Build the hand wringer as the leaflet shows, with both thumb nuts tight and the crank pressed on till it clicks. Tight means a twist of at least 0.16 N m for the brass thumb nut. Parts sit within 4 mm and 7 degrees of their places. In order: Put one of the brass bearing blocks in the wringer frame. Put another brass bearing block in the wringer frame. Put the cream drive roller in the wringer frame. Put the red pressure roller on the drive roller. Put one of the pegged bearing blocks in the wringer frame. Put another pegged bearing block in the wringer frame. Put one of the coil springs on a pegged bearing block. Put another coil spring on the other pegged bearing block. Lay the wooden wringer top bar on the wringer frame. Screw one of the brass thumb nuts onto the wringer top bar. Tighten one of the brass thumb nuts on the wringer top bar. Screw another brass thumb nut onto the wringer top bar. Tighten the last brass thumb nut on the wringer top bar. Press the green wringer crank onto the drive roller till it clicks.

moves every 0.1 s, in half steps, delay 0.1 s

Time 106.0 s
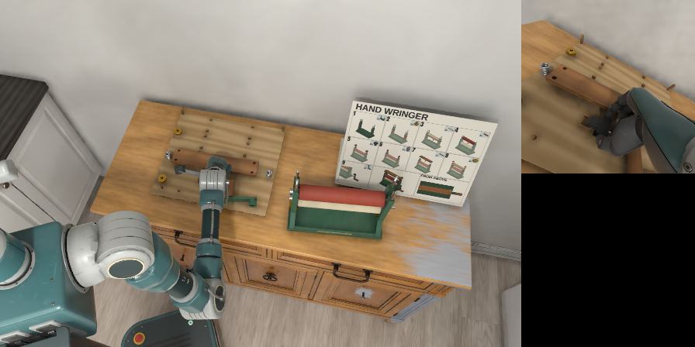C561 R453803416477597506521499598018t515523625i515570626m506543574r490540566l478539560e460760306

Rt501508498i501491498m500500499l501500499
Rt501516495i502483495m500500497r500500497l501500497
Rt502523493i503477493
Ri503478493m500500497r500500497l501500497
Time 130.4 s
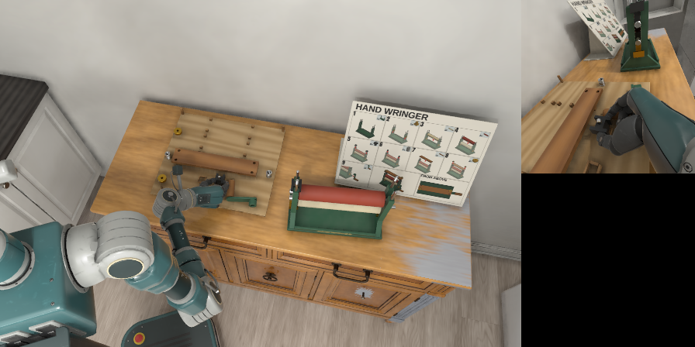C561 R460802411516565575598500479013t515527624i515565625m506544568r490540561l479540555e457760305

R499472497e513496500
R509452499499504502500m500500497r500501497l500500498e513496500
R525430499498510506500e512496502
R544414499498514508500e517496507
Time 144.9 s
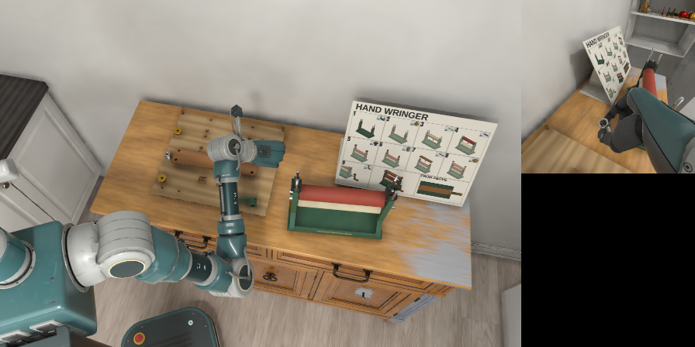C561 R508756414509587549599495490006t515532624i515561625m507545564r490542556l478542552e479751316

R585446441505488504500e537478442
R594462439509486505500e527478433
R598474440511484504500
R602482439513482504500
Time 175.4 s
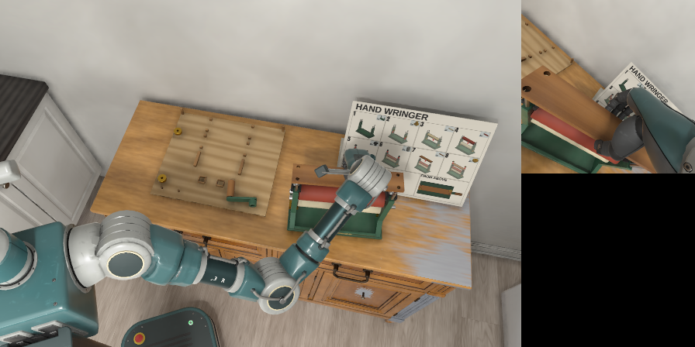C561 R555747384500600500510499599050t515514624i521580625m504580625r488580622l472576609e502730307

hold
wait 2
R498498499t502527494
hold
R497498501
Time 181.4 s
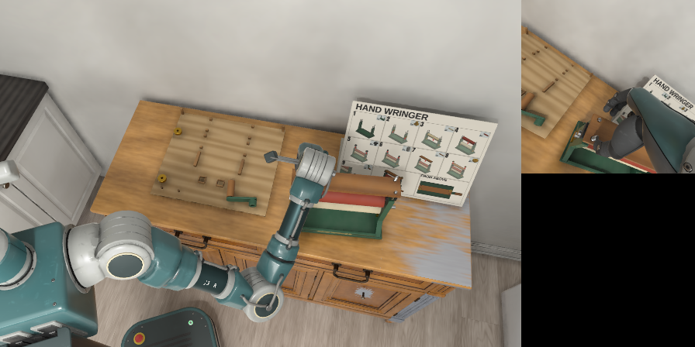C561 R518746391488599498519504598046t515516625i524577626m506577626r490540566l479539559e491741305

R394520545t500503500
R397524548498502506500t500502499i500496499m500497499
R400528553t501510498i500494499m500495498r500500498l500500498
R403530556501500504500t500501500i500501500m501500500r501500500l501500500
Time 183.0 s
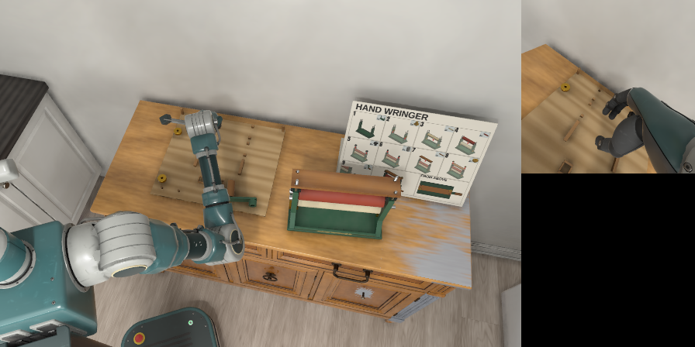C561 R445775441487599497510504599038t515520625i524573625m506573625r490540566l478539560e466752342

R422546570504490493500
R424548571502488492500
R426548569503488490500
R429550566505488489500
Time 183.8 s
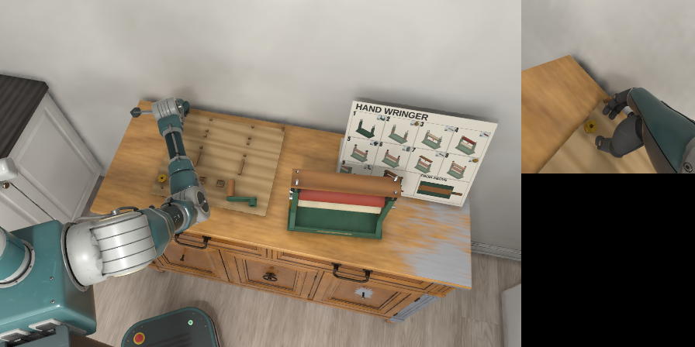C561 R419794467499600500495500600038t515520625i524573625m506573625r490540566l478539560e446747363

hold
hold
hold
hold
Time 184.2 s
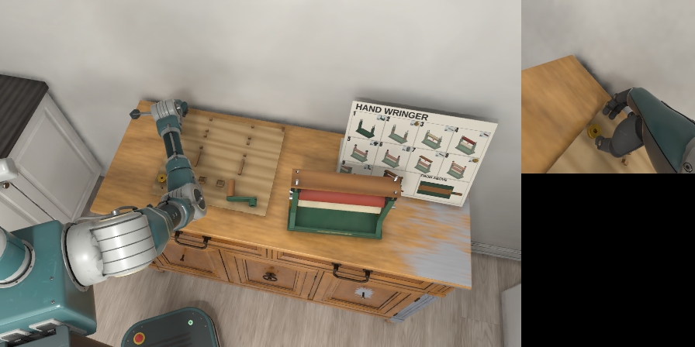C561 R419796468499600500495500600038t515520625i524573625m506573625r490540566l478539560e445747363

hold
R499498496
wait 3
R501522496
R501544496501498498500
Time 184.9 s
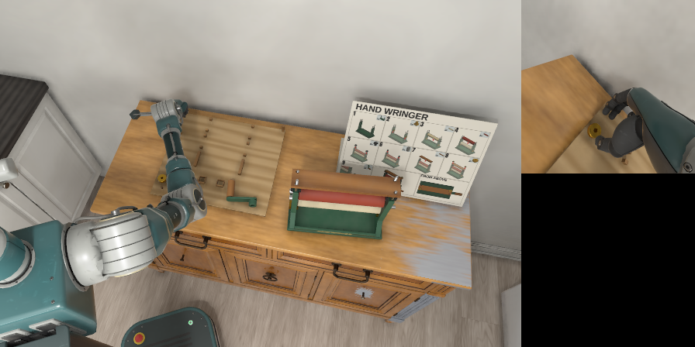C561 R419797467499600500495499600038t515520625i524573625m506573625r490540566l478539560e445747363

R499554496
R499542497
R497526497
hold
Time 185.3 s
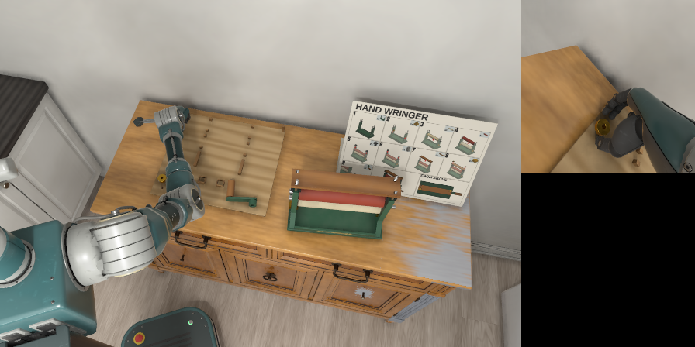C561 R419806467500600500494500600038t515520625i524573625m506573625r490540566l478539560e443747363

hold
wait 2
Rt500504500i500498500m500497500
Rt500507500i500496500m500495500
Rm500495500
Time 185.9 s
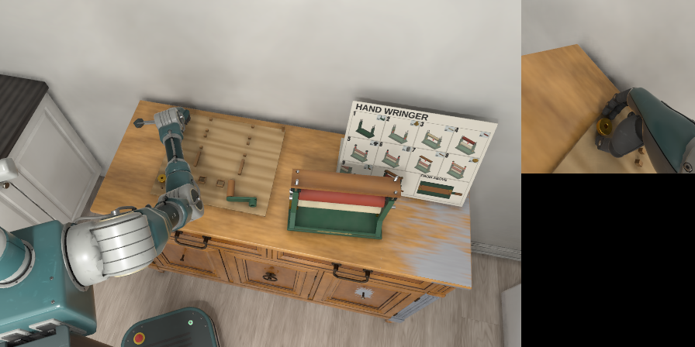C561 R419806467500600500494500600035t515522625i524572625m506571625r490540566l478539560e443747363

Rt500506500i500496501m500495500
Rt500505500i500496501m500495500
R501498498500502500500t500500499i500495500m500499500
Rt500500499i500493499
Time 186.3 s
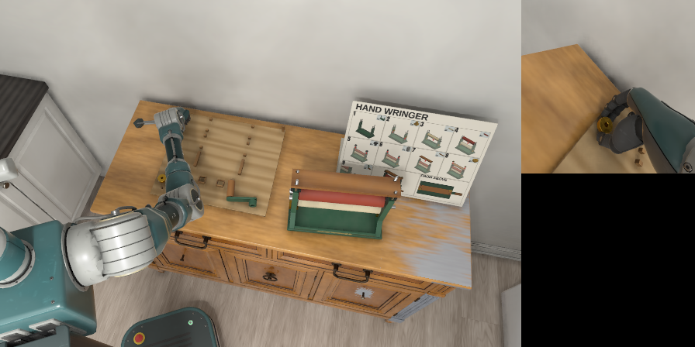C561 R419806467500600500494500600025t515527625i524567626m506567626r490540566l478539560e443747363

Rt500505499i500497499m500497499
Rt501513498i499496499m500494498r500500498l501500498
Rt501514497r500500497
Rt501514496i499494498m500494498r500500497l501500497
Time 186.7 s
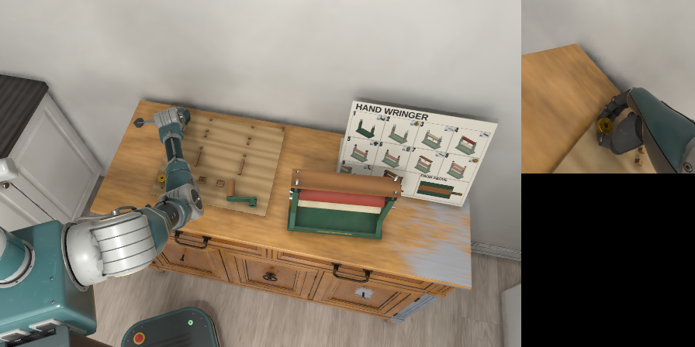C561 R419806467500600500495500600023t515528625i524565626m506566625r490540565l479539559e443747363

R499492497t501514496i499493498m500493498r500500497
R499482497r500500497l501500498
R499466497r500500497l500500498
R499448497r500500497l500500498
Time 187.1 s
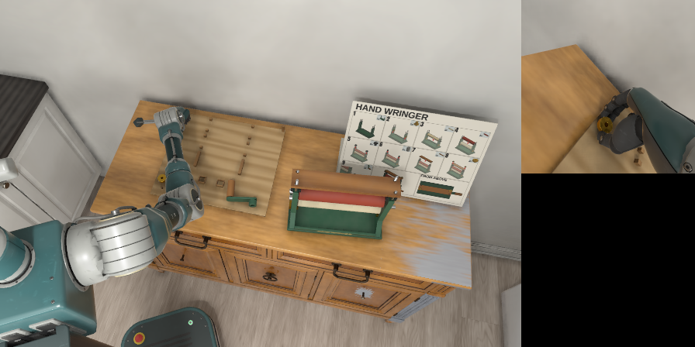C561 R419805467500600500495500600022t515528624i524565626m507566626r490540562l479539556e444747363

R499428497
R499410497r500501497l500501498
R499400497
R499400497t502514496m499492497l500501498
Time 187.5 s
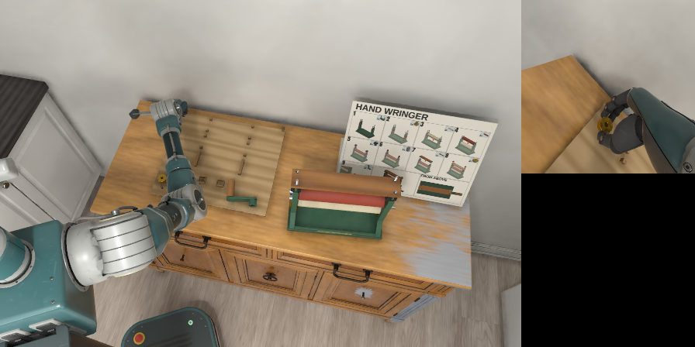C561 R419790467500600501495499600022t515528624i524565626m507566626r490540558l479540553e446746363

R499412497t502516496i499492498r499501498l500501498
R499428497t502517495i498491497m500491496
R499454497t502518494i498490497m500491496r500501499l500501499
R498476499r500502499
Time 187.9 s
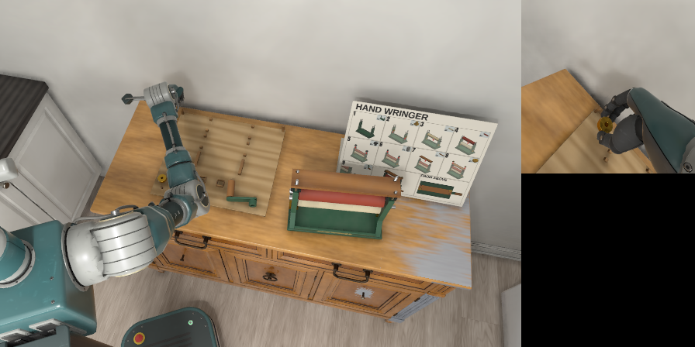C561 R419774467500600501495499600022t515529624i524565625m506565625r490541556l478541551e448744366

Rt502518495i499491498
hold
hold
B500499500
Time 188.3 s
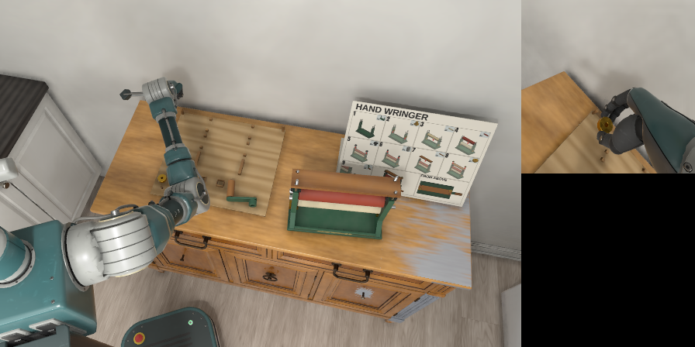C561 R419772467500600500495500600022t516529624i524565626m506565625r490543556l478542551e447744366

B497496500
B492488500
B486479501
B481470501
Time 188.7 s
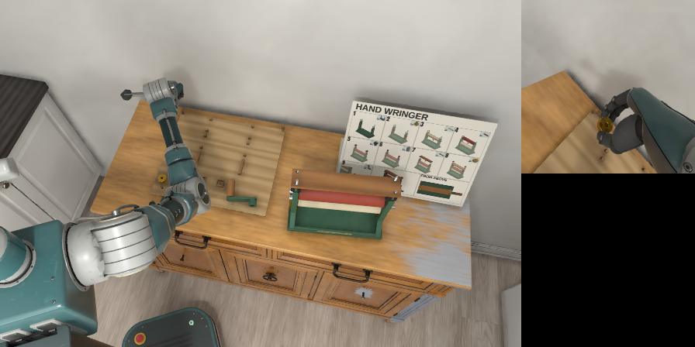C561 R421772467500600500494500600022t516529624i524565626m506565625r490543556l478542551e452744365

R506498495 B476462501
B472456500
B469452501
B467449501
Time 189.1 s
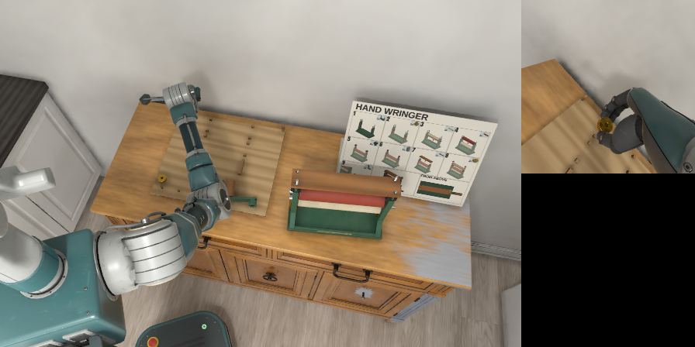C561 R439772461500600500494500600022t516529624i524565626m506565625r490543556l478542551e471744359

B467448502
B467448501
B468450501
B470453501
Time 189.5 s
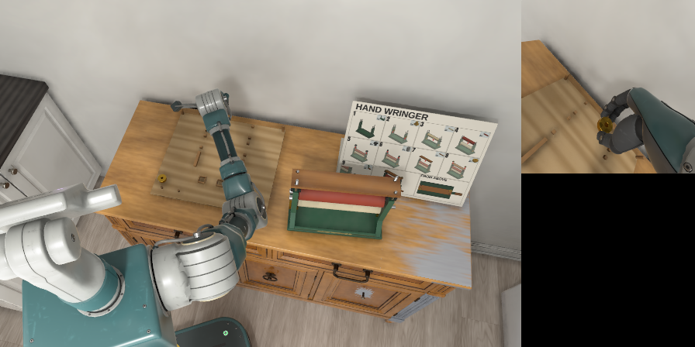C561 R462772455500600500494500600022t516529624i524565626m506565625r490543556l478542551e494744353

B474459501
B478466501
B483473501
B488482501
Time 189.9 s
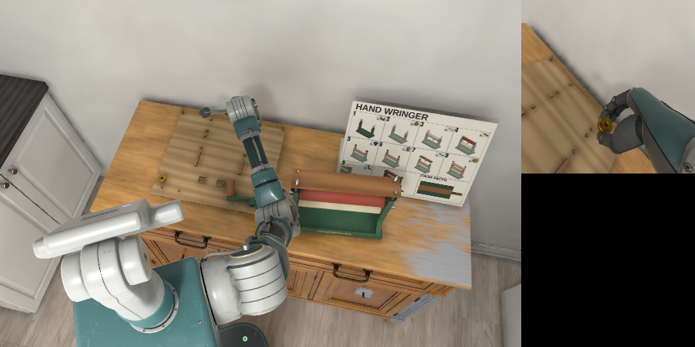C561 R480772450500600500494500600022t516529624i524565626m506565625r490543556l478542551e510744349

R497498497t501518495 B494491500
hold
hold
hold
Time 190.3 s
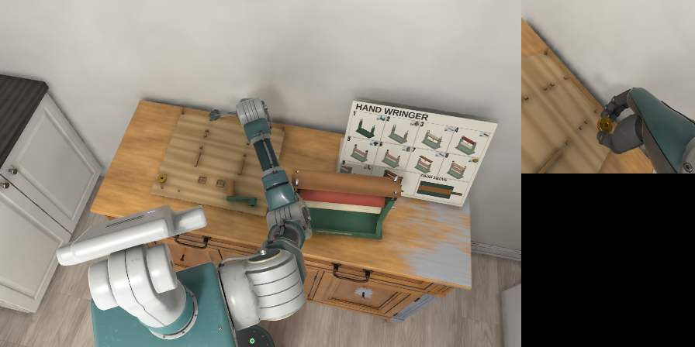C561 R484772449500600500494500600022t515528624i524565626m506565625r490543556l478542551e513744348

hold
hold
hold
hold
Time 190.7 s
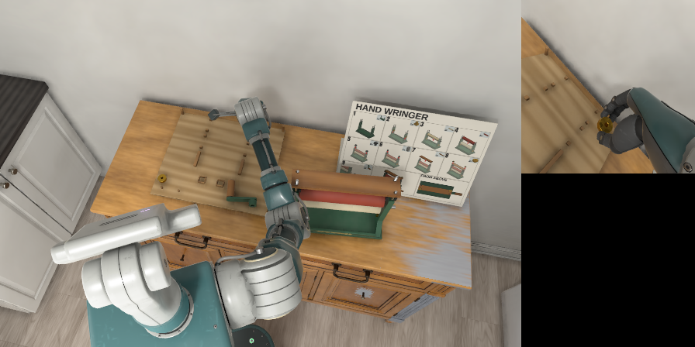C561 R484772449500600500494500600022t515528625i524565626m506565625r490543556l478542551e513744348

hold
R512486489501492498500
R529474480501484496500
R554462467502474494500
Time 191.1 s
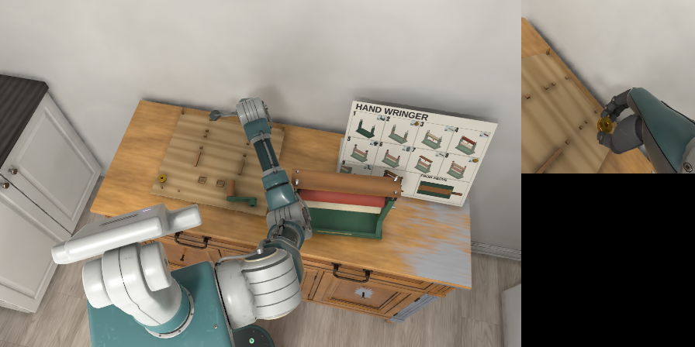C561 R486770447501600501489499599022t515528625i524565626m506565625r490543556l478542551e516744347

R567458458502468494500
R578456451500462494500
R580458449499460496500
R581460448497460495500
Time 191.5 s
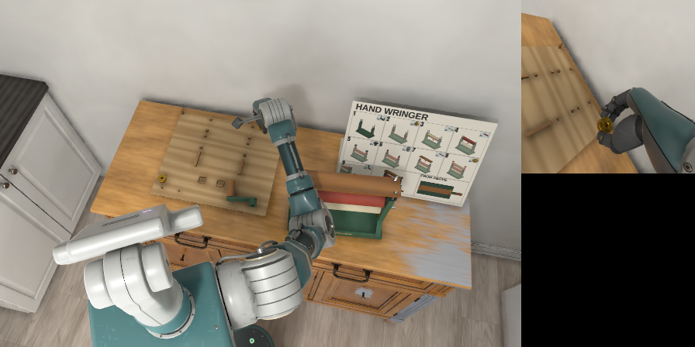C561 R501762439505600502465499594022t515528625i524565626m506565625r490543556l478542551e532742342

R584464444497460495500
R585466442497458495500
R587468443497458497500
R587470443497460497500
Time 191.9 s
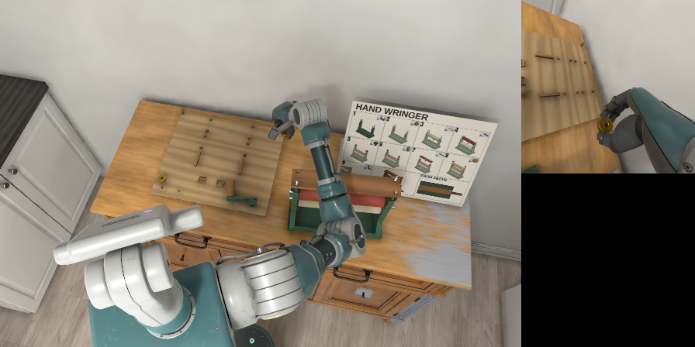C561 R518756428508600503441502580022t515528625i524565626m506565625r490543556l478542551e548737334

R589472444496460499500
R589474444496460499500e551468470
R590474444496460499500e546468474
R590474444494460498500e543466478
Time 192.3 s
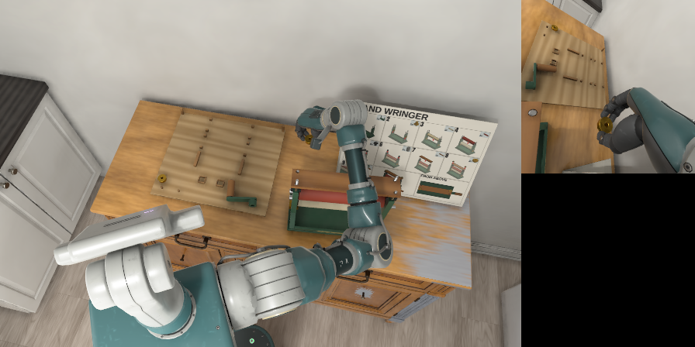C561 R536751417508600504421504561022t515528625i524565626m506565625r490543556l478542551e559731327

R592474445494460500500
R592474445496458501500
R592474445495458503500
R592474445495460503500e547436483
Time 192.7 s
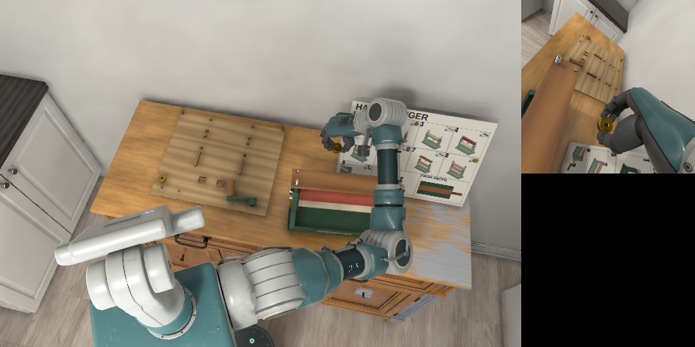C561 R555746407507600504407505536022t515528625i524565626m506565625r490543556l478542551e567723324

R592474445495460503500e556412480
R594472447495460503500e556398482
R593468449494460505500e544394493
R590468452496462505500e534396504
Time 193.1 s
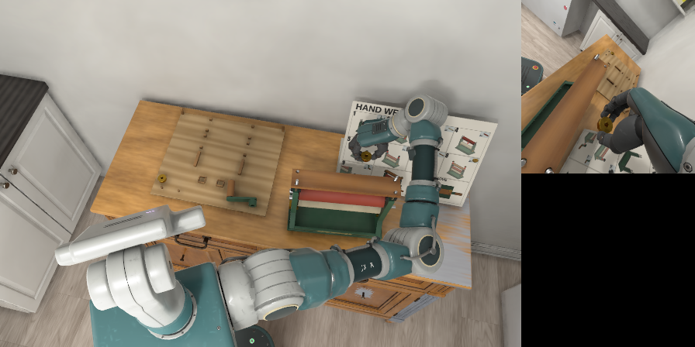C561 R574741397504600503401503510022t515528625i524565626m506565625r490543556l478542551e577706320

R584470457496464505500e519410514
R568488464496470505500e506434521
R548502475499478504500
R524508482499488502500
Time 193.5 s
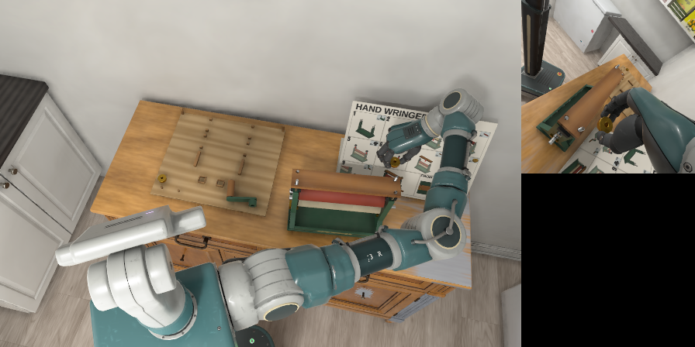C561 R588738391499600502401500488022t515528625i524565626m506565625r490543556l478542551e580692323

Rt500518495i498490497
hold
R496498492499500497500
hold
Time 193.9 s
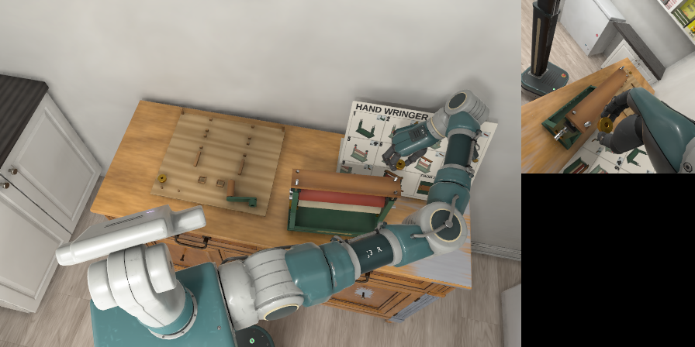C561 R589739390499600502401500486022t514528625i524565626m506565625r490543556l478542551e580691323

hold
hold
Rt503518495
R495498490
R493504481
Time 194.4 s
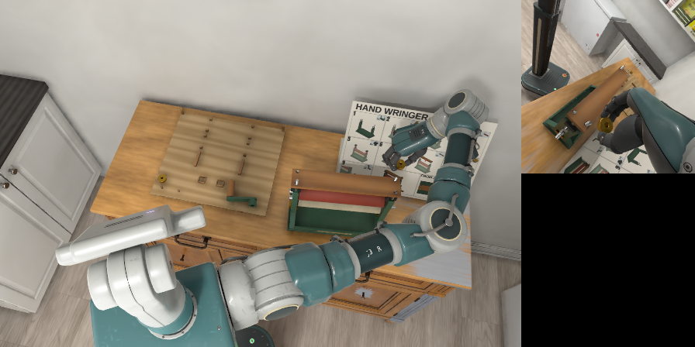C561 R590739390500600501401500486022t514528625i524565626m506565625r490543556l478542551e580691323

R494508473500498500500e504512480
R495516469e505514478
R497518476e501514484
R496516484e499512491
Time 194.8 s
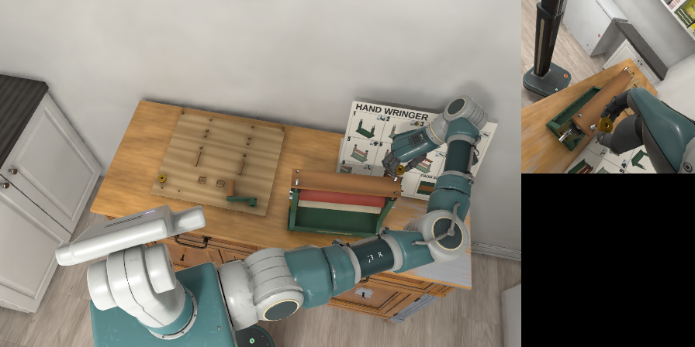C561 R589742386500600501401500486022t515528625i524565626m506565625r490543556l478542551e581695319

R496504492
hold
hold
hold
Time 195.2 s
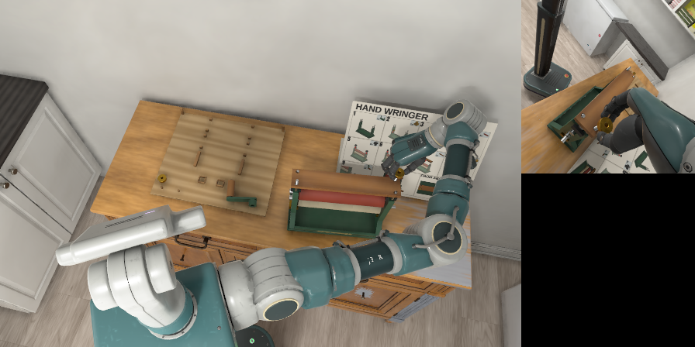C561 R589743386500600501401500486022t515528625i524565626m506565625r490543556l478542551e581695319

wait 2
R494498492
hold
R494498492
hold
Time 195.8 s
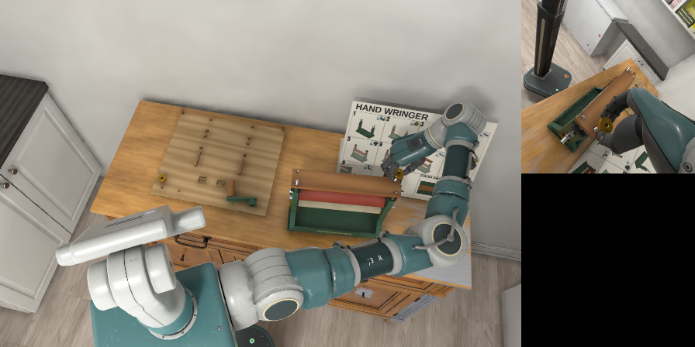C561 R589743386500600501401500486022t515528625i524565626m506565625r490543556l478542551e581696319

hold
R497500495501500498500e501490503
R497504495e503484503
R497504495e503480503
R497504495
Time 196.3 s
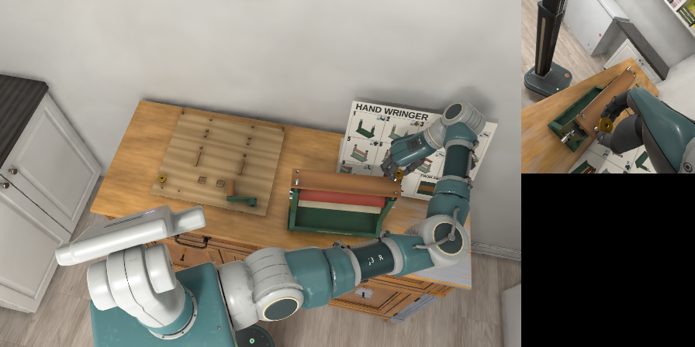C561 R589744386501600501401501486022t515528625i524565626m506565625r490543556l478542551e581694318

R497502495
R497504495
R495506494
R495506494
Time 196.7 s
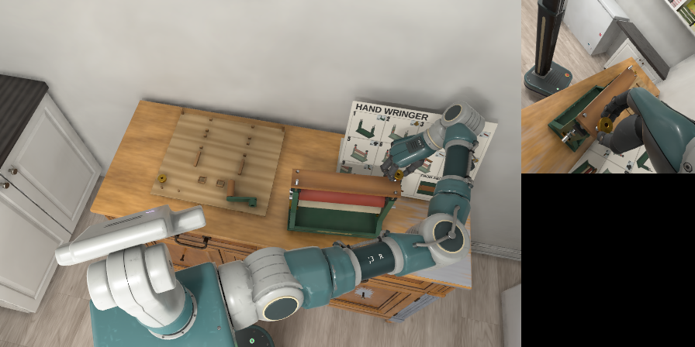C561 R589745386501600501401501486022t515528625i524565626m506565625r490543556l478542551e581694318

Rt502513497i499493498m500494498
hold
Rt502514496
hold
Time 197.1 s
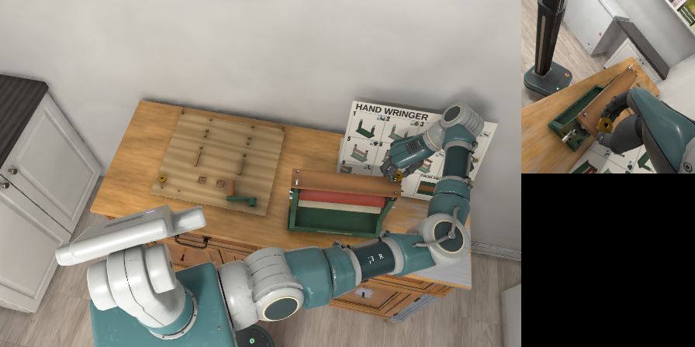C561 R589746386501600501401501486022t515528625i524565626m506565625r490543556l478542551e581694318

hold
R497502495
R497508495
R497510495
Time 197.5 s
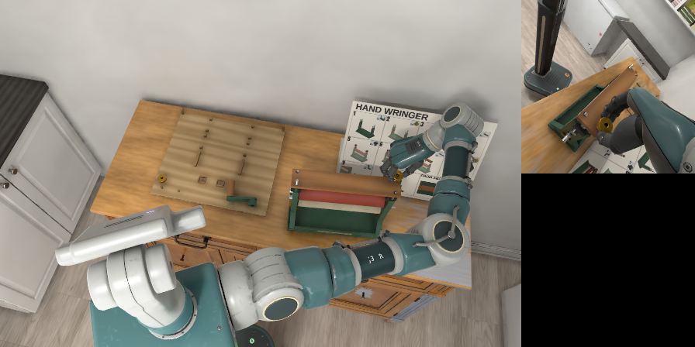C561 R589747386501600501401501486022t515528625i524565626m506565625r490543556l478542551e581694319

R495510494
R495506494
hold
Rt501516496
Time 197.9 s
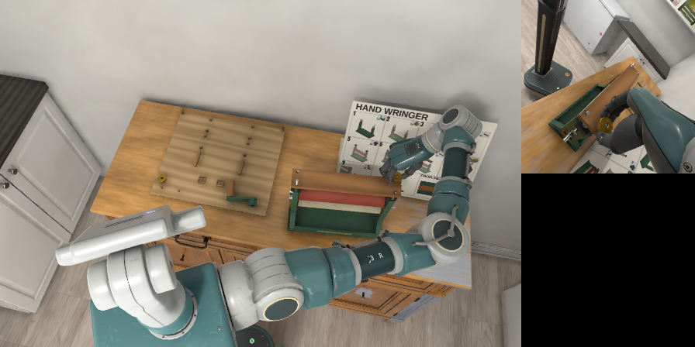C561 R589748386501600501401501486022t516528625i524564625m506565625r490543556l478542551e581694319

Rt501518495i498492497m500493497
Rt501520494i498491497
R495500494500514500500
R493500496500542500500t501519495
R493498496502564501500
R494498494502582501500e498562430
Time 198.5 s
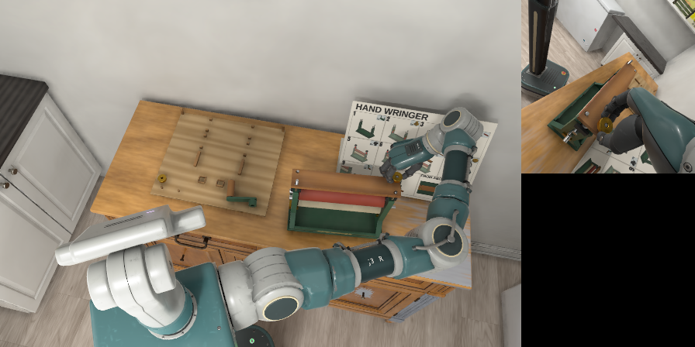C561 R589748386501600501400501503022t515527625i523564625m506564625r490543556l478542551e581701313

R495498496502598501500e492566418
R495498496501610503500
R497498497501616503500
R496498499502618501500t505520494i499493498
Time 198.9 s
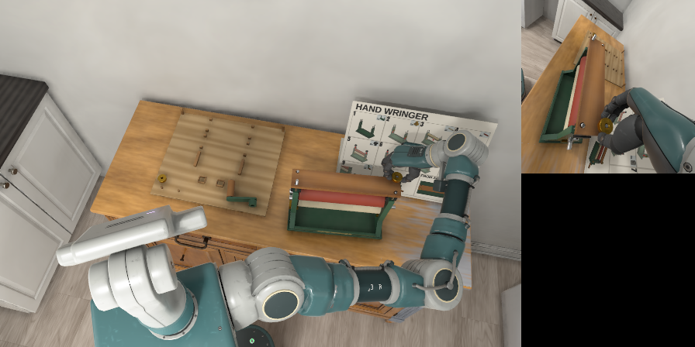C561 R589748385500600501424499565022t513527625i523564625m506565625r490543556l478542551e578714296

R496498499502618501500
R496498499502618501500e480528437
R496500499502616501500
R496500499502614501500t505518495i498491498m500490497
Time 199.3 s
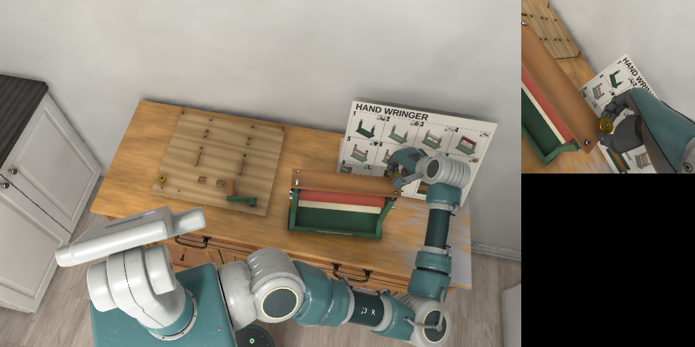C561 R589748385500600501493499600022t514529624i524565625m506566625r490543556l478542551e574721283

R496500499502614501500
R498498499500616500500
R498500499500618500500i499489497
R498500499501618498500
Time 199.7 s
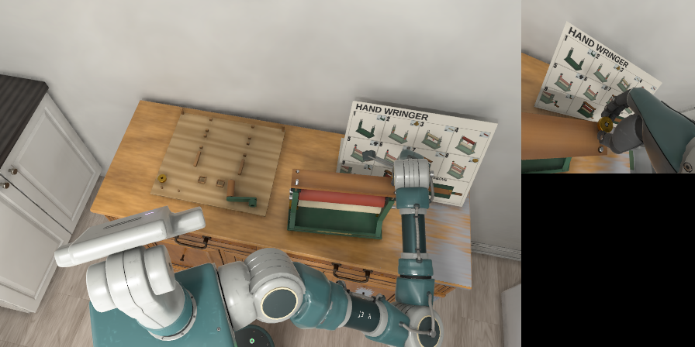C561 R589748385499600501565499576022t516529624i523566626m506566625r490543556l478542551e572725287

R497500497501618498500
R499498497500612500500e498498594
R499498497500594500500
R499498497498574499500e521452561
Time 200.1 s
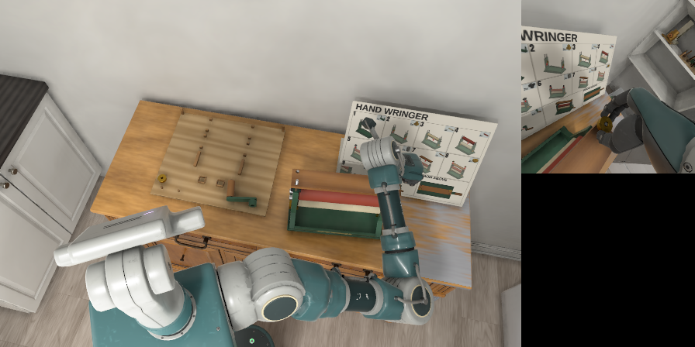C561 R589748386500600502600500509022t516529625i524565626m507565625r490543556l478542551e571725304

R497498495498566499500e551392545
R497500495499574502500e562342550
R497500495499588502500e541338569
R497500495499592502500e518340579
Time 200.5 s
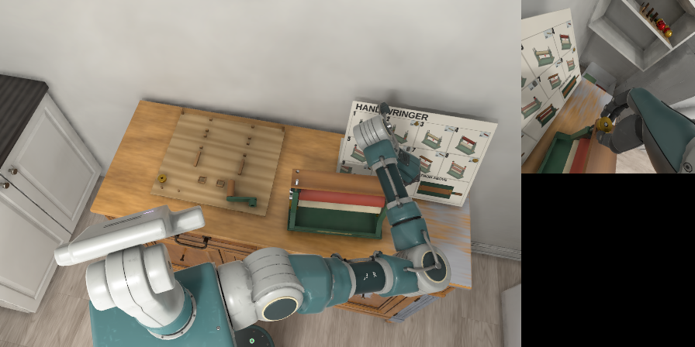C561 R589748386500600502591501460022t517529625i524565626m507565625r490543556l478542551e580700315

R500498494499588502500t500518495m500492497e496328582
R500498492499582502500e477334583
R498498493499566502500
R495500494499536502500
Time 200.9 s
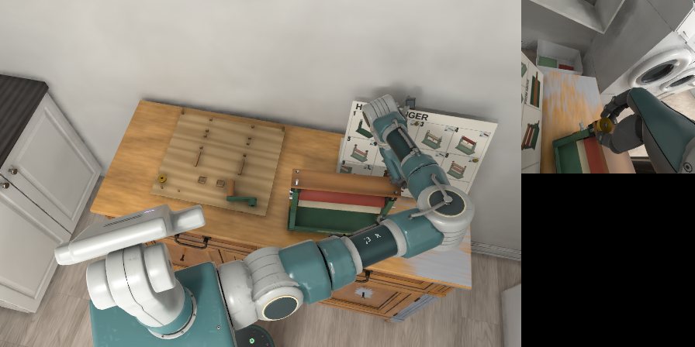C561 R589748386501600501553501415022t516527625i524564625m507564625r490543556l478542551e578671330

R495498494501512503500t501517495i498493498m499494498
Rt502519494i498492497m499493497
hold
Rt502516496i499493498m500494498
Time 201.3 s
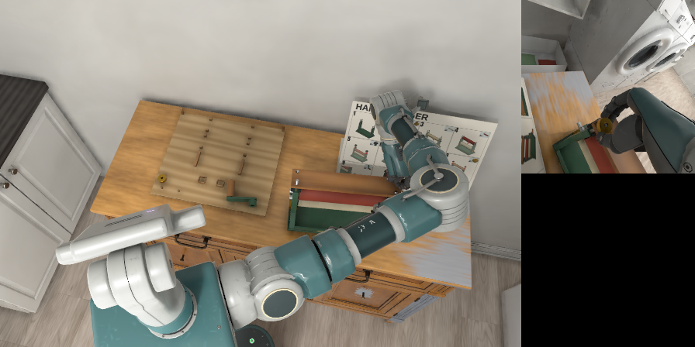C561 R589748386500600502544501410022t515527625i524564625m506564625r490543556l478542551e577670331

Rt500506499i499497499m500498499
R498498493499498502500t499499500i500500501m500501500
Rt499499500i500501500m500501500
R498500493499494504500t500498500i500502500m500502500
